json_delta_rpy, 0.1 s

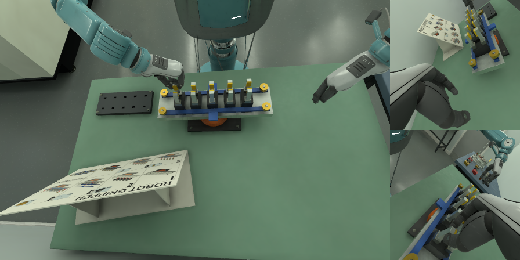R 505 -162 176, 1 0 -100, -1 100 0, 3, tips 15 33 124, 16 57 126, 7 45 62. L 560 264 173, 0 0 -100, -50 86 0, 24, tips 16 -20 124, 15 -74 125, 6 -44 74. Base. Camera 850 -27 678, -36 -13 -92, -2 99 -13

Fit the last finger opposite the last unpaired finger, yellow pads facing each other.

{"right": {"position": {"x": 0.0, "y": 0.0, "z": -0.7}, "thumb": {"thumb_x": -0.5, "thumb_y": -3.5, "thumb_z": 0.5}, "index": {"index_x": -0.5, "index_y": 3.3, "index_z": 0.6}}}
